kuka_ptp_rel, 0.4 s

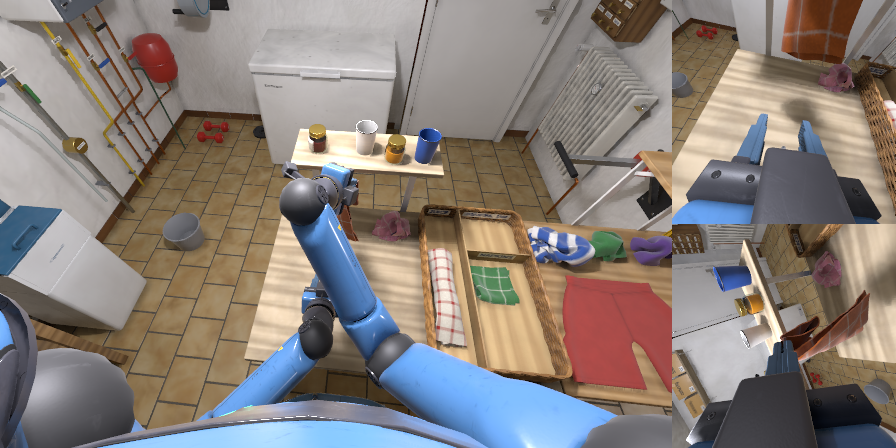R joints -44 26 110 -49 -100 129, 566 24 433, 76 -29 -58, -54 20 -82, 2. L joints -41 -20 114 -42 -54 53, 441 66 176, 83 0 -55, 0 -100 0, 46. Torso joints 801. Base. Head 6 54. Camera 103 8 917, 58 6 -81, 10 -99 0

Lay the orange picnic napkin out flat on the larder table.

R: PTP_REL {A1 -2.24, A2 3.37, A3 -6.28, A4 -3.43, A5 -1.52, A6 4.96}
R: GRIP(3.1)
L: PTP_REL {A1 -7.72, A2 7.67, A3 -7.92, A4 -11.89, A5 -12.73, A6 16.13}
